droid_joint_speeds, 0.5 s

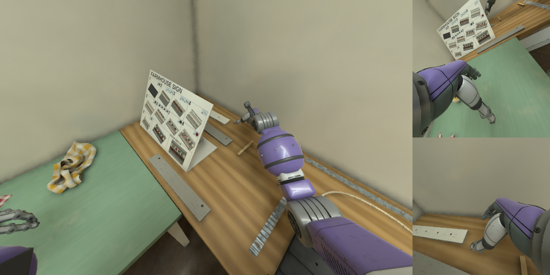R joints 56 12 -15 80 3 -54 77, 702 -173 64, 51 49 -71, 70 -72 0, 44, tips 15 6 124, 15 88 125, 6 43 74, -10 40 66. L joints -32 33 72 122 96 -83 -51, 190 458 109, 0 0 -100, -86 50 0, 96, tips 15 12 123, 21 -106 124, 4 -106 125, -13 -107 122. Torso joints 439. Base. Head 0 47. Camera 163 0 498, 69 0 -73, 0 -100 0

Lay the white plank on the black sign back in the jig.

[0.14, 0.03, 0.02, 0.23, 0.04, -0.25, -0.02, 0.54, 0.000, 0.000, 0.000, 0.000, 0.000, 0.000, 0.000, 0.000, 0.000, 0.000, 0.000, 0.000, 0.00, 0.05, 0.26, 0.06, 0.19, -0.09, 0.10, 0.00, 0.000, 0.000, 0.000, 0.000, 0.000, 0.000, 0.000, 0.000, 0.000, 0.000, 0.000, 0.000, -0.073, 0.000, 0.000, 0.000, 0.00, 0.00]
